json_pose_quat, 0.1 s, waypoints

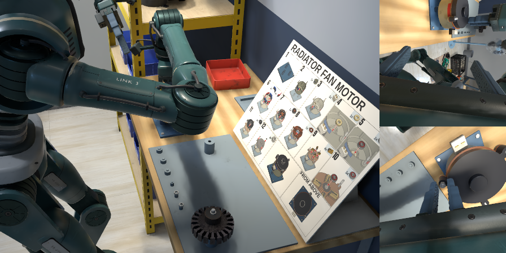R 368 -24 125, 0 1 -100, 30 96 1, 17. L 289 247 178, 19 -79 -59, -24 -62 75, 110. Base. Camera 139 -965 711, 24 78 -57, 96 -29 1
{"right": {"position": [0.368, -0.024, 0.125], "rotation": [0.001, 0.150, 0.989, 0.003], "gripper": 0.017}, "left": {"position": [0.289, 0.247, 0.178], "rotation": [0.432, 0.889, -0.066, 0.138], "gripper": 0.110}, "base": [0.000, 0.000, 0.000]}

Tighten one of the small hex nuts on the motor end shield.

{"right": {"position": [0.369, -0.025, 0.126], "rotation": [0.001, -0.102, 0.995, 0.003]}, "base": [0.000, -0.001, 0.001]}
